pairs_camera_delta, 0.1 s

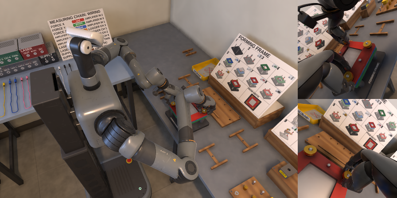R 304 61 1150, 3 67 74, 91 -33 26, 19, tips 16 29 123, 25 62 124, 6 66 125, -14 59 121. L 140 24 1187, 3 67 74, -100 -1 5, 33, tips 17 -23 123, 26 -72 125, 6 -73 125, -15 -71 121. Base. Camera 1014, -3 -67 -74

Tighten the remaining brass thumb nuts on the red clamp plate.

R: position x=+1 y=+0 z=-1 rotation rx=+0.0 ry=+0.1 rz=+0.1 grip=-15 thumb thumb_x=+6 thumb_y=+17 thumb_z=-5 index index_x=-1 index_y=-6 index_z=-2 middle middle_x=+0 middle_y=-8 middle_z=-3 ring ring_x=+0 ring_y=+0 ring_z=+0 | L: position x=+1 y=+1 z=-1 rotation rx=+0.1 ry=-8.2 rz=-9.6 grip=-10 thumb thumb_x=-1 thumb_y=-5 thumb_z=+1 index index_x=+0 index_y=+5 index_z=+0 middle middle_x=+0 middle_y=+5 middle_z=+0 ring ring_x=+0 ring_y=+7 ring_z=+0 | base forward=+0 left=+0 turn_left=+0.0
